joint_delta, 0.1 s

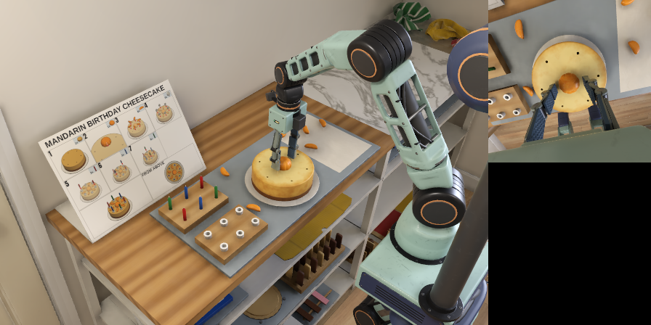R joints -26 27 -39 110 21 51 -23, 479 -38 107, 0 0 -100, 0 -100 0, 63. Torso joints 380. Base. Camera -165 855 1016, 51 -57 -65, -74 -67 1

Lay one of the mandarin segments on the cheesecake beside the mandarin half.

R488500493451489549540475 B500500500
